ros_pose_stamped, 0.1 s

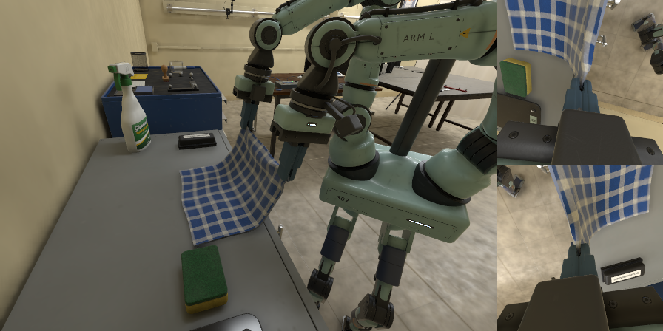R 128 -417 139, 12 -12 -99, 70 -70 17, 4. L 302 -235 139, 12 -12 -99, -70 70 -17, 4. Camera 672 -137 382, -76 -37 -53, -46 89 4
right_pose: {position: {x: 0.1279, y: -0.4168, z: 0.1393}, orientation: {x: 0.920, y: 0.382, z: 0.032, w: 0.079}}
right_gripper: {position: 0.0041}
left_pose: {position: {x: 0.3017, y: -0.2351, z: 0.1391}, orientation: {x: -0.381, y: 0.921, z: -0.078, w: 0.032}}
left_gripper: {position: 0.0038}

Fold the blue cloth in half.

right_pose: {position: {x: 0.1268, y: -0.4159, z: 0.1421}, orientation: {x: 0.920, y: 0.382, z: 0.032, w: 0.079}}
right_gripper: {position: 0.0039}
left_pose: {position: {x: 0.3003, y: -0.2336, z: 0.1424}, orientation: {x: -0.381, y: 0.920, z: -0.080, w: 0.033}}
left_gripper: {position: 0.0035}
